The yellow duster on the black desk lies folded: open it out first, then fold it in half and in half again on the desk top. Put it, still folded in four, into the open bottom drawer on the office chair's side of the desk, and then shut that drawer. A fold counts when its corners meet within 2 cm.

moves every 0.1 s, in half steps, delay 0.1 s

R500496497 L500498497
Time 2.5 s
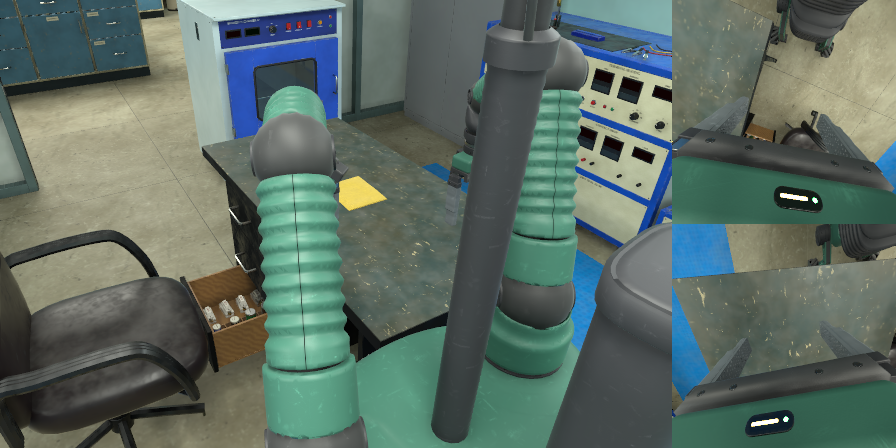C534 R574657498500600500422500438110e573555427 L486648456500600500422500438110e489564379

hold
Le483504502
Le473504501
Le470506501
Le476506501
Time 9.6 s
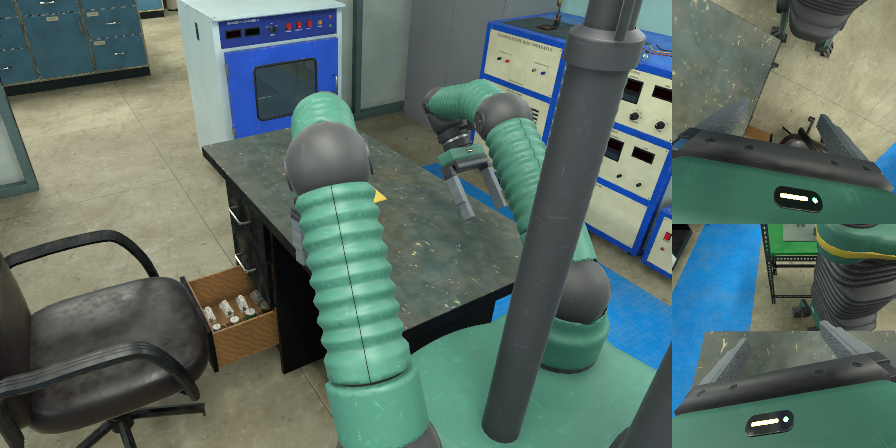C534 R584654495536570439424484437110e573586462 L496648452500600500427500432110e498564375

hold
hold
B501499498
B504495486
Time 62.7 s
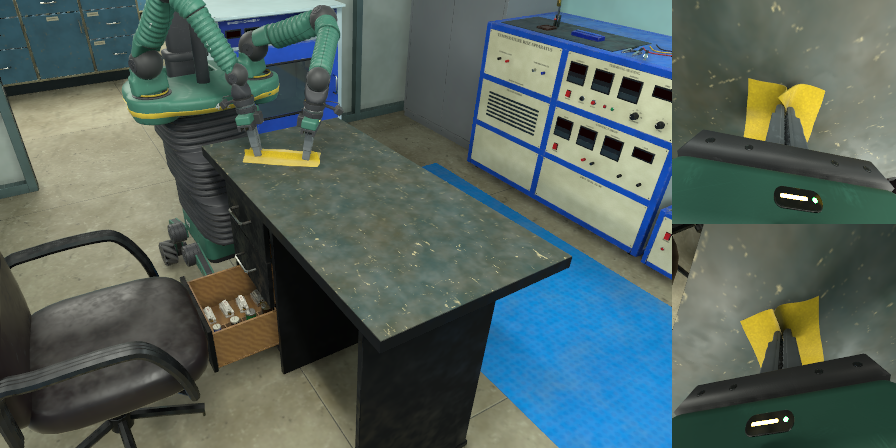C534 R434692649518598497516501599002e376562663 L475692642483598503484500401003e489596713

R497466500 L499466501e498490507
R496458501 L497458503
R496466501 L496466501
L499482501
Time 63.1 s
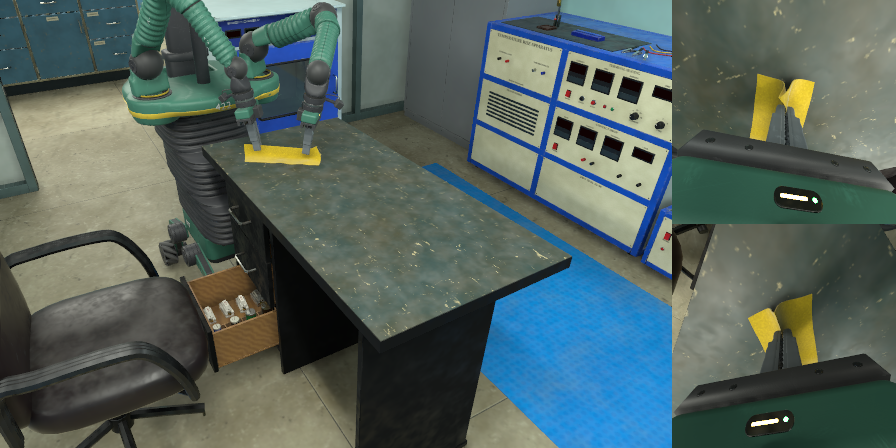C534 R434685649518598496516501599002e372559665 L475685642483599503484500401003e488593715

R499496501
hold
hold
L497496500
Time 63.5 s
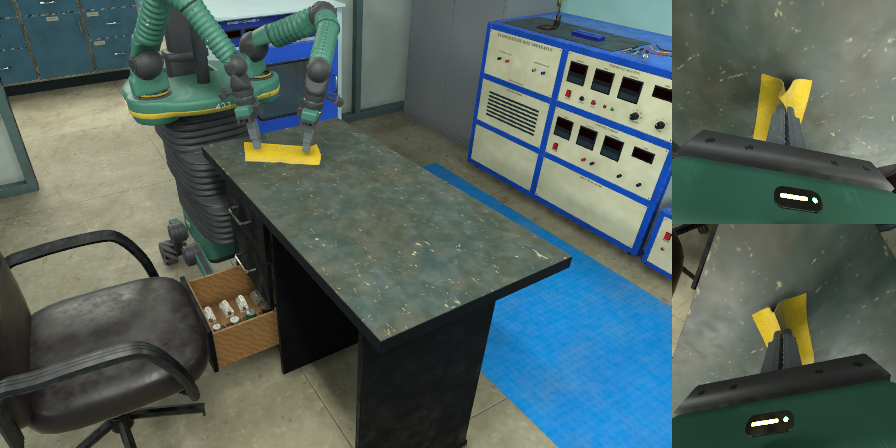C534 R434685649518598497516500599002e372559665 L475685642483598503484500401003e488593715

hold
Re497504489
Re492506474
Re488508464
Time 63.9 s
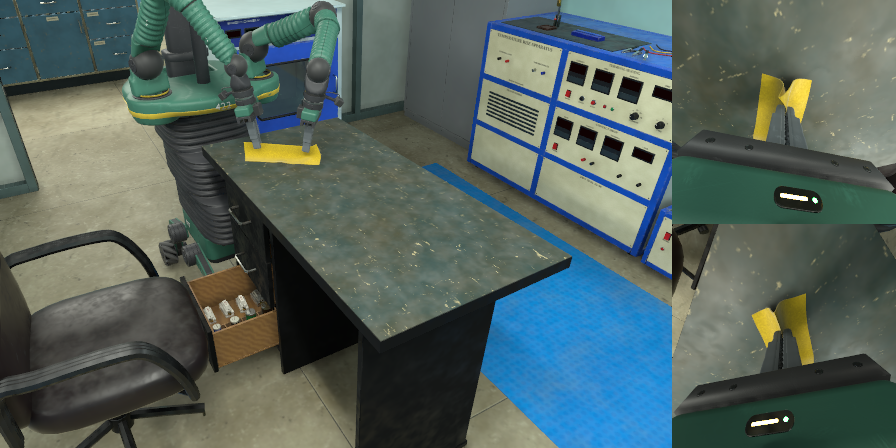C534 R434685649517598497516501599002e371560663 L475685642483598503484500401003e488593715

Re487510460
Re485514459
R497494500e484512463 L497494500
R496470493490500501500e483494497 L496470493490502501500
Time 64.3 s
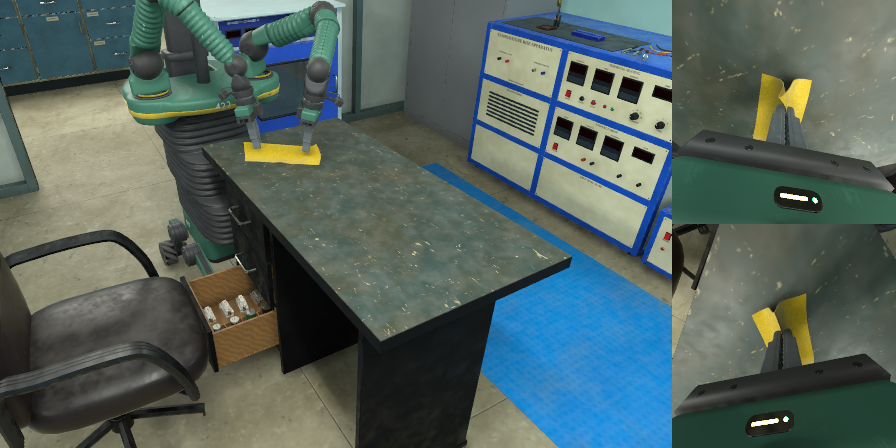C534 R434685649517598497516501599002e367561656 L475684642483598503484500401003e488593715

R492444483479502504500e483476538 L493444481477502502500
R484444468463506508500e498472565 L484444463462504506500
R476460454449508513500e518482566 L476458443447508511500
R475472444442510514500 L473470429442510514500
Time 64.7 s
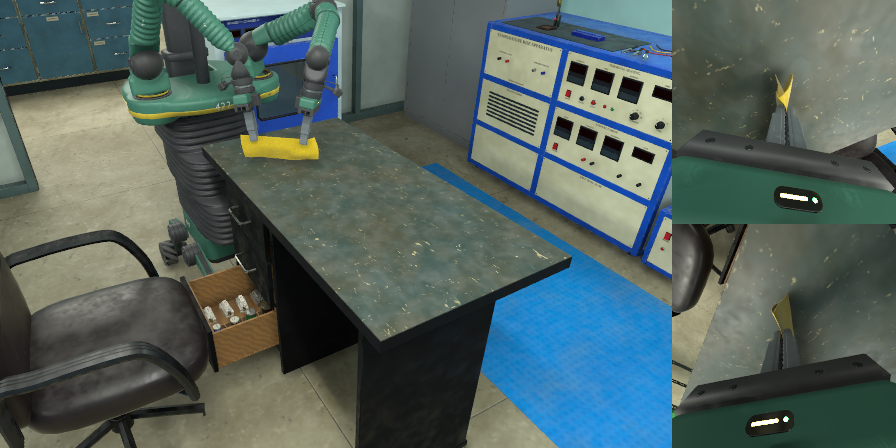C534 R431675643512595472519525595002e367557666 L472675635479595479481475405003e490591724

R476474437439510514500 L475474424439510514500
R478484436437506513500e554522510 L476486426439506514500
R478498436437504513500e570542486 L479498432437502515500
R480510436439502514500e584562467 L482508434437500515500
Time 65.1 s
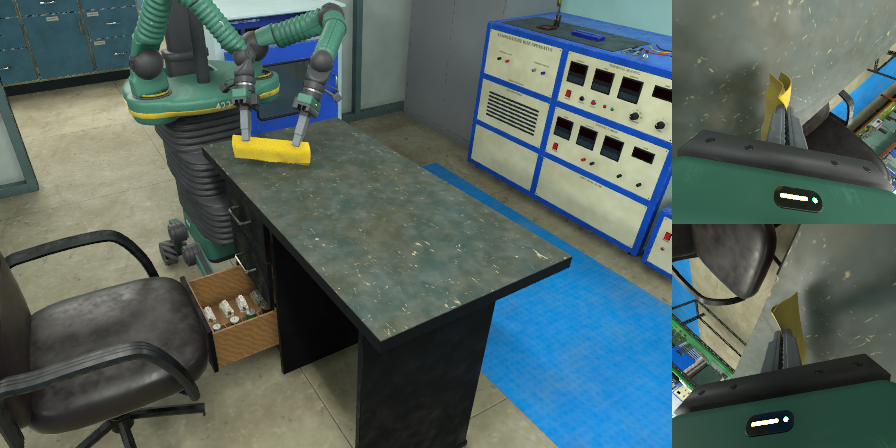C534 R427672629501576435519564575002e377560669 L467673620468576444481437425003e497602733

R483514442440500515500e589580457 L485512440439500514500
R491526467457498510500e577578465 L490524466456500509500
R496538498476500504500e560568476 L496536496477498505500
R499536525490500501500e544554483 L501534524
